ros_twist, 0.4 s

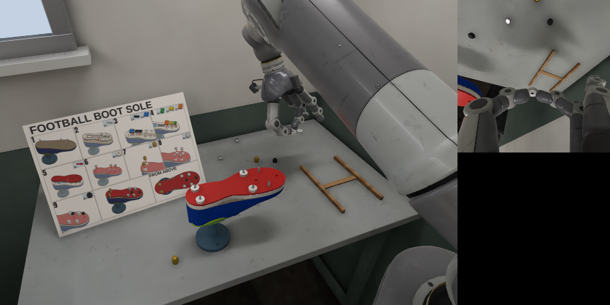R 490 -431 188, -40 0 -92, -15 -99 6, 10, tips 0 -20 158, 30 108 170, 0 14 160, -30 95 176. Base. Camera 190 271 656, 48 -65 -59, -81 -59 -2

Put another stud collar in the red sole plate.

twist: {linear: {x: -0.008, y: 0.214, z: 0.019}, angular: {x: 0.01, y: 0.01, z: -1.25}}
gripper: {position: 0.000}
thumb: {thumb_x: 0.000, thumb_y: 0.000, thumb_z: 0.000}
index: {index_x: 0.000, index_y: 0.000, index_z: 0.000}
middle: {middle_x: 0.000, middle_y: 0.000, middle_z: 0.000}
ring: {ring_x: 0.000, ring_y: 0.000, ring_z: 0.000}
cmd_vel: {linear: {x: 0.000, y: 0.000}, angular: {z: 0.000}}
